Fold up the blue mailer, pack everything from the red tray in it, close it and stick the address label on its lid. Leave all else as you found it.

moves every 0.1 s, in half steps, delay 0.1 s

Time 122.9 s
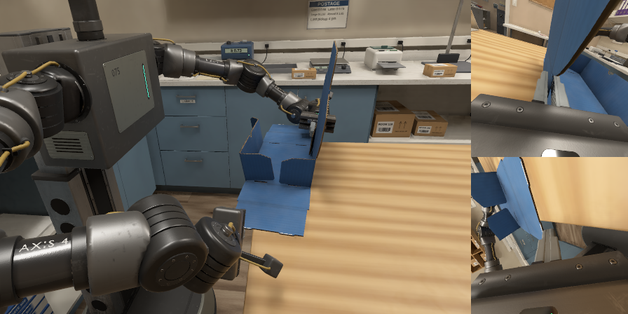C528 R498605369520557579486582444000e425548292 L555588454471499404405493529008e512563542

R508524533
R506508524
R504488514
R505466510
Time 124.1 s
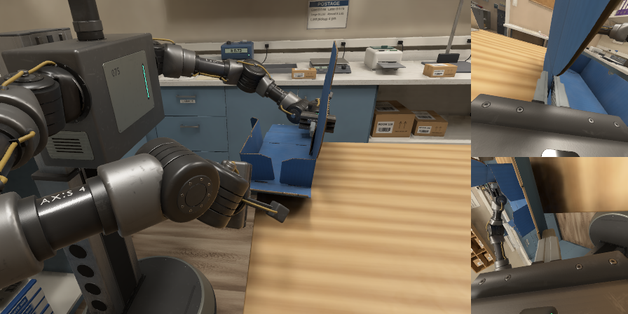C528 R502587381520558579486582444000e432544293 L555588454471499404405493529008e512563542

R516450540
R519454545500500497500
R520458547500500494500
R522466548497500495500
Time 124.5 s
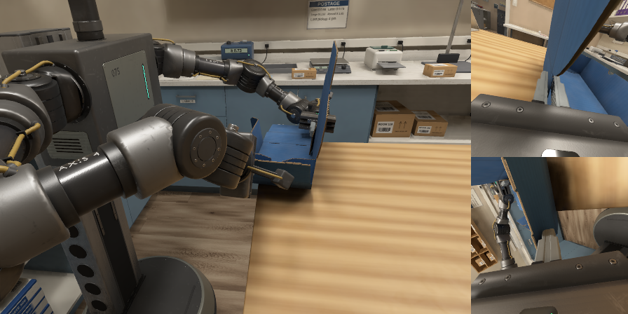C528 R505577389521558579487582444000e438541295 L555588454471499404405493529008e512563542

R523472549495500496500
R526476552494500495500
R525480554493500496500
R525486554487500497514e564470537
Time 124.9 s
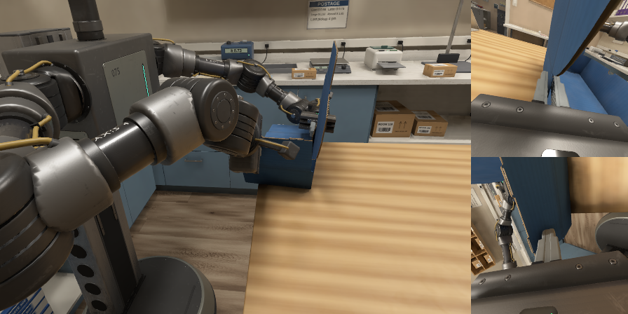C528 R509572398523559577489580441000e448538300 L555588454471499404405493529008e512563542

R525492554480502499506
R525498551473504498508
R525500551469504499500
R523506544466504502500
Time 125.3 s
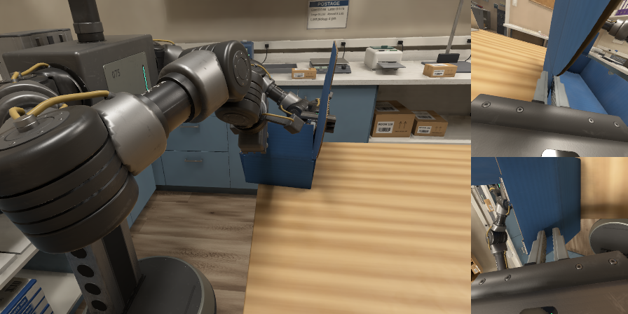C528 R514570409524569568490571431007e461532308 L555588454471499404405493529008e512563542

R519508533466504502507
R517512520466504502515
R514512515466504502500
R514512512465506504509
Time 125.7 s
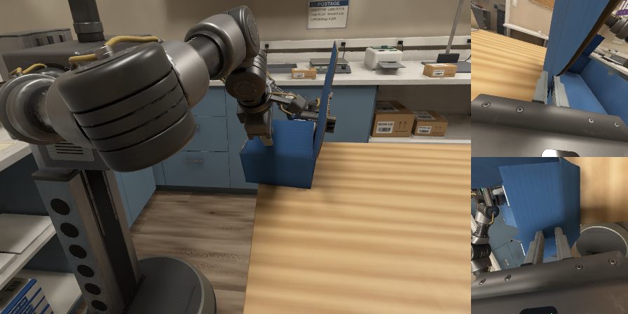C528 R517572414524583550487554417021e474521322 L555588454471499404405493529008e512563542

R514512512465506504500e540438582
R512512510466506502511e531430583
R509514502466506502500e521426582
R507514498465508504512e514430584
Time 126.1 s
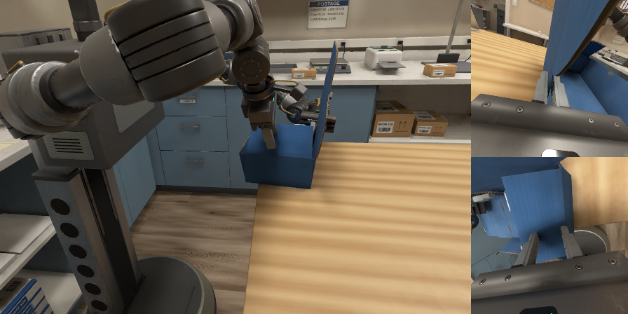C528 R520574417524593529483533407040e482509338 L555588454471499404405493529008e512563542

R505514494465508504500e510434589
R505512497470506503506e507444583
R505510494476506503500
R504506495485504503500e502474547
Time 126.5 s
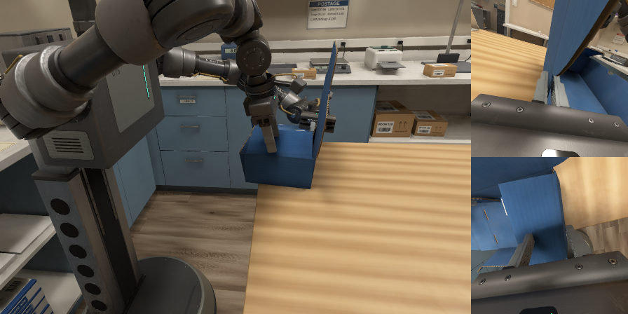C528 R520577416522597507478512403059e484497354 L555588454471499404405493529008e512563542

R502504494492502501500
hold
hold
hold
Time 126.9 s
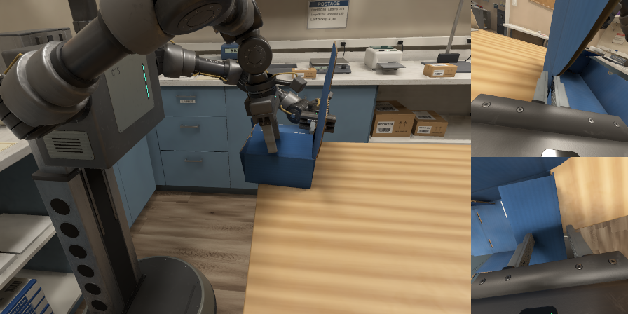C528 R521577415522598502477507403059e484493359 L555588454471499404405493529008e512563542

R503510500496502502503
R505520497492502503500e503496530
R508534497489502504500e506494539
R510540498490502502495
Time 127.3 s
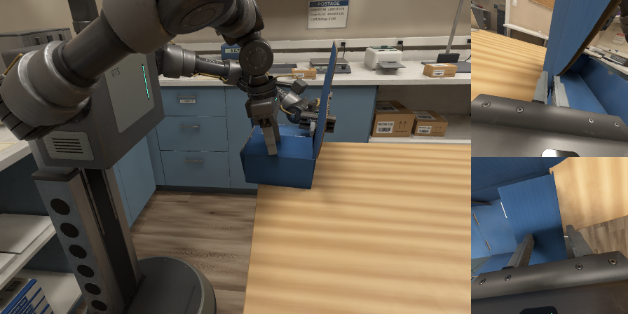C528 R521579415521598499476504403062e485493361 L555588454471499404405493529008e512563542

R508546499
R508550499497502500487
R508552497
R507552498500500500488
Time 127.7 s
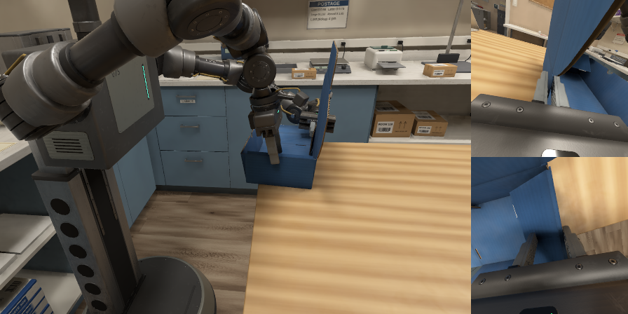C528 R522587415520598495475500403047e487495366 L555588454471499404405493529008e512563542

R502552494
R500558494500500500490
R499564492500500500490
R501564490500500503490
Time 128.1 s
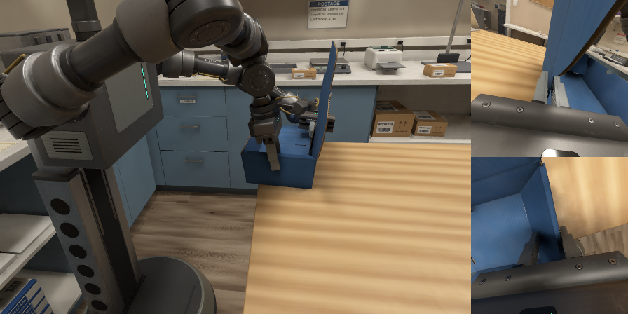C528 R522591414521598495475500403036e488499365 L555588454471499404404493529008e512563542

R501558493
hold
hold
hold
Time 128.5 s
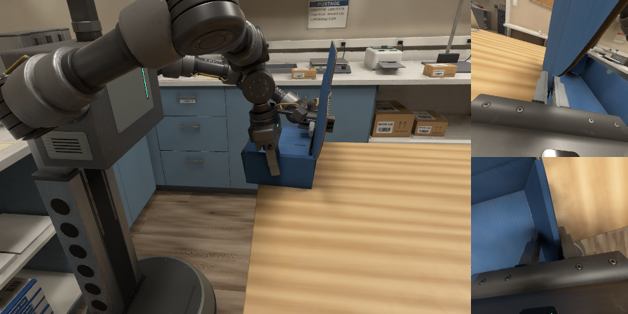C528 R522594413521598496475501403033e489501364 L555588454471499404404494529008e512563542

hold
hold
hold
hold
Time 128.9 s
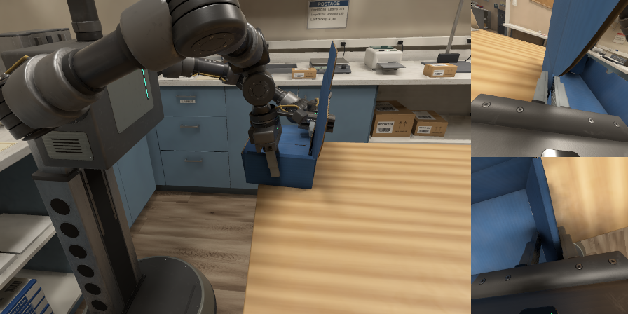C528 R522595413521598496475501403032e489502364 L555588454471499404404493529008e512563542

hold
hold
hold
hold
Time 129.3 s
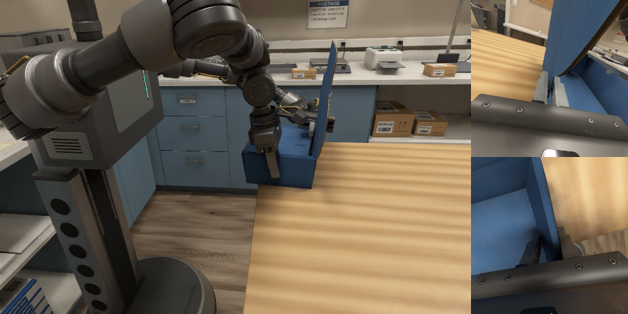C528 R522595413521598496475501403031e490502364 L555588454471499404405493529008e512563542

hold
hold
hold
hold
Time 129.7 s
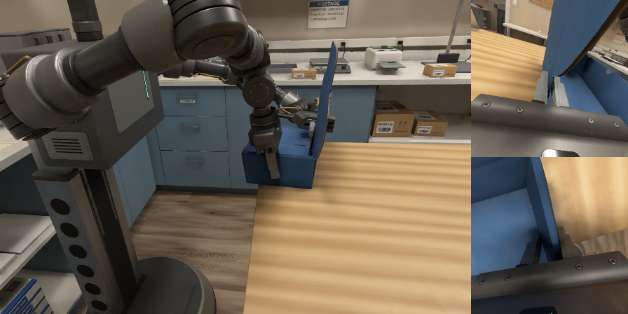C528 R522596413520598496475501403030e490502364 L555588454471499404405493529008e512563542

hold
hold
hold
hold
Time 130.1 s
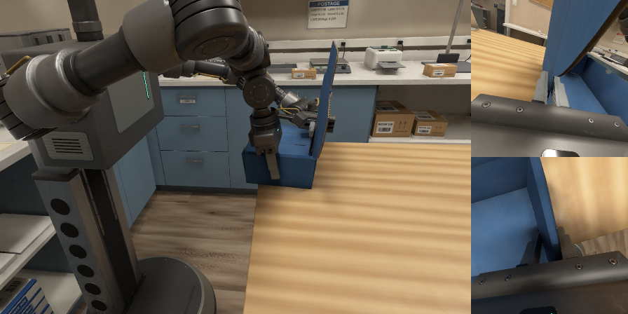C528 R522596413520598495475501403030e490503364 L555588454471499404405493529008e512563542

hold
R503506500
R503494500
R503482500e493480505
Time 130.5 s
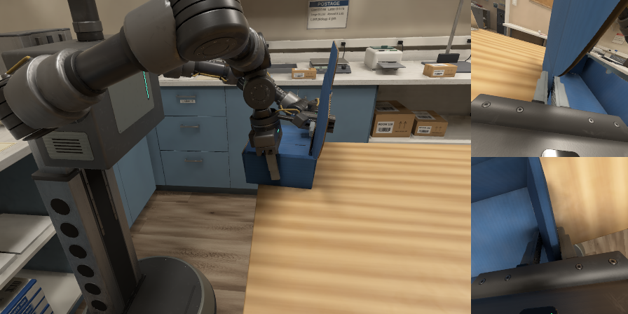C528 R522597413520598495475500403029e490503364 L555588454471499404405493529008e512563542

R502476501 L501504498501500498500
R499480502
hold
R500498500
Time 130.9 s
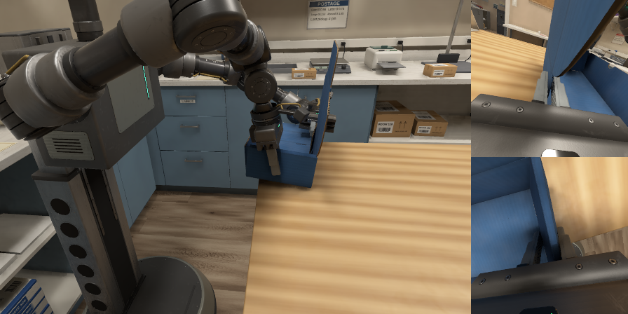C528 R522593413520598495475500403028e489500365 L555588454471499404405493529008e512563542

hold
L500504500
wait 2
R501500498500498500497
hold
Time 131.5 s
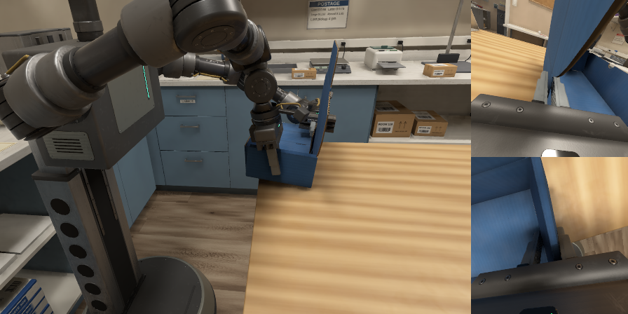C528 R522593413520598495475500403028e489500365 L555588454471499404405493529008e512563542

R500502497500500500497
R500504497
R500504497500500500497
R500504497
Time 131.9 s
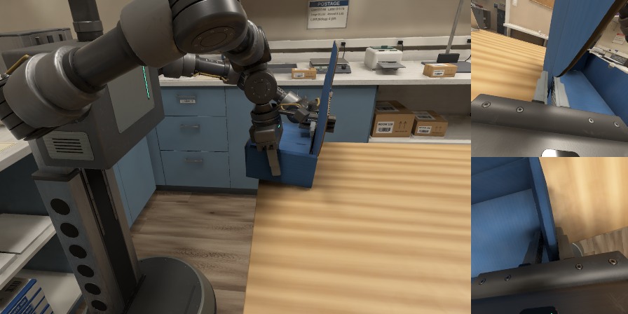C528 R522594412520598495475500403023e489500364 L555588454471499404405493529008e512562542

R500504497500500500497
hold
R500504497500500500497
hold
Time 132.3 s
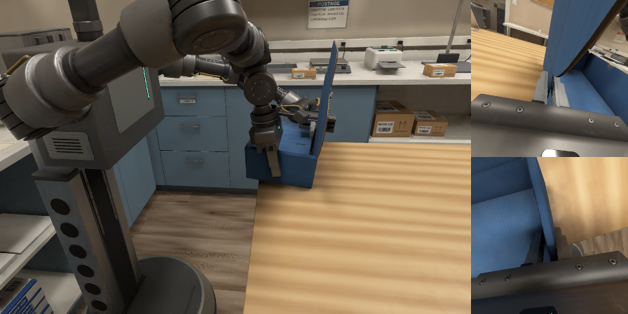C528 R522594411520598495475500403019e489500364 L555588454471500404405493529008e512562542

R500502497500500500497
hold
R500500500500500500497
hold
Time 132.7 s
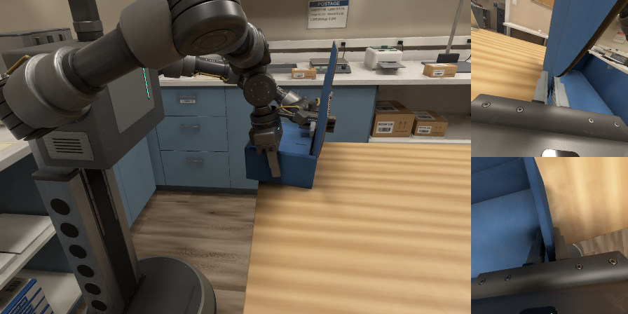C528 R522595411520598495475500403014e489501363 L555588454471500404405493529008e512562542

R502500501500500500497
R502500501500500500493
R502502501500500500494
R500502503500500500495
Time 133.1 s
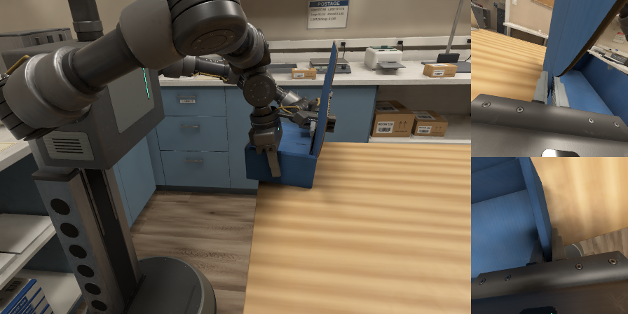C528 R522595411520598494475500403009e489501363 L555588454471500404405493529008e512562542

hold
R502502501
hold
R502504501
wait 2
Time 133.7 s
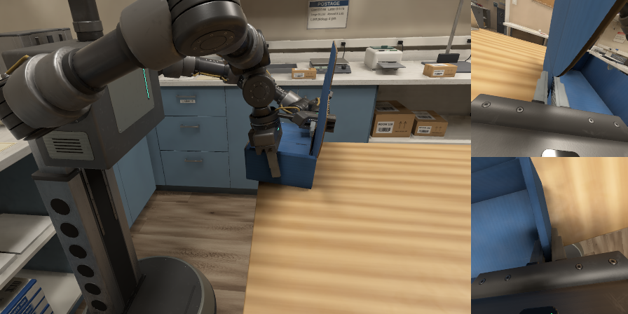C528 R522595411521598494475500403008e489501363 L555588454471500404405494529008e512562542

R502506501502500501507
R502508501
R502512501
R502514501500500503507
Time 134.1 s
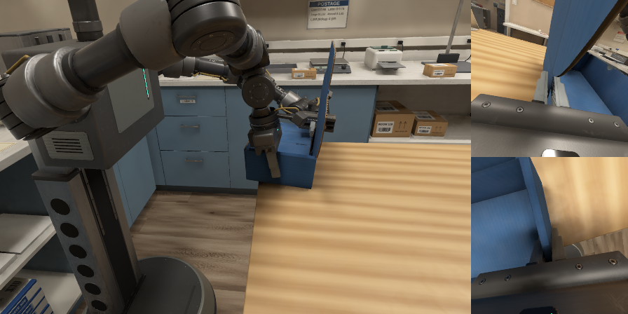C528 R522596411521598494475500403009e489501363 L555588454471500404405494529008e512562542

R502518501
R503520500
R503520500
R504520498502498501507
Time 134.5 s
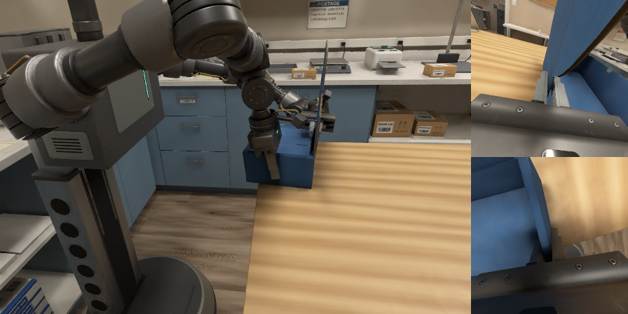C528 R522597411520598494475500403009e489502363 L555588454471500404404495529008e512562542

hold
hold
hold
hold
R503516500500498500509
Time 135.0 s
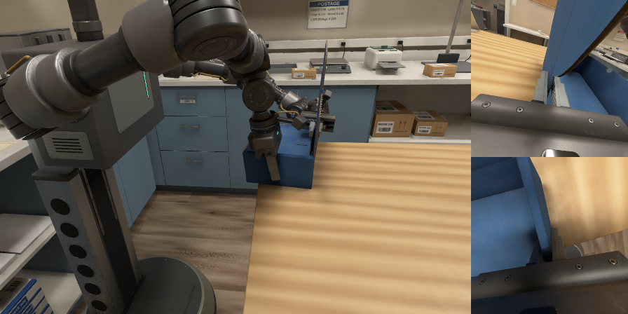C528 R522598411520598494475500403009e490503363 L555588454471500404404495529008e512562542

R503518500
R503516500
R503512500502500501500
R503512500
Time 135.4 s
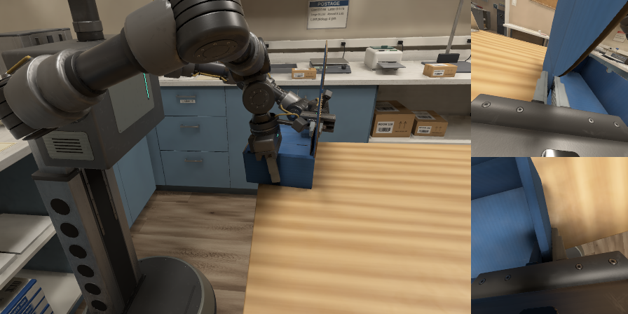C528 R522599411521598494475500403010e490504363 L555588454471500404405495529008e512562542

R503512500
R503512500
R503512500
hold
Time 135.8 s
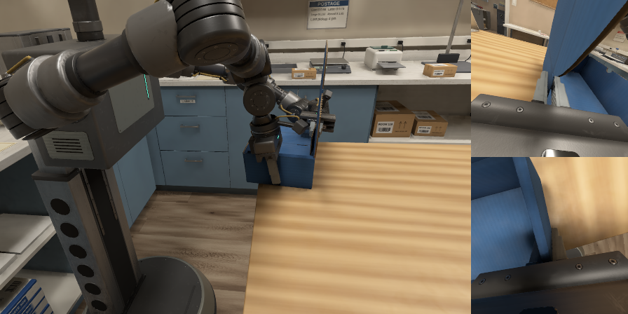C528 R522600411520598494475500403009e491505363 L555588454471500404405495529008e512562542

hold
R503512500
R503514500
R503516500
R503518500
R503520500
R504522498
hold
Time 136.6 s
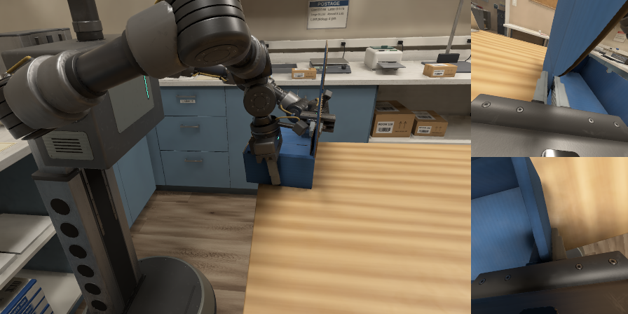C528 R522601411520598495475500403009e491505363 L555588454471500404404495529008e512562542

hold
hold
L500502497502502501504
L497502503502502501528
